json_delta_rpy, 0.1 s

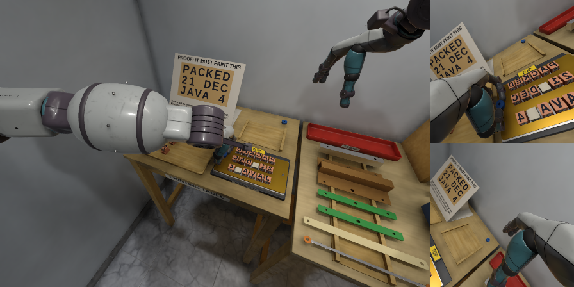R 685 -369 254, 0 0 -100, 100 0 0, 119, tips 21 -14 152, 30 130 154, 6 130 154. L 629 -52 30, 0 0 -100, -95 30 0, 5, tips 16 -39 134, 36 -73 136, 8 -55 90. Base. Head -3 46. Camera 242 -4 494, 70 -3 -72, -5 -100 0

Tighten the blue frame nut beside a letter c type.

{"left": {"grip": 0.00, "thumb": {"thumb_x": -2.1, "thumb_y": 4.1, "thumb_z": 2.0}, "index": {"index_x": 1.7, "index_y": -4.9, "index_z": 1.9}}}
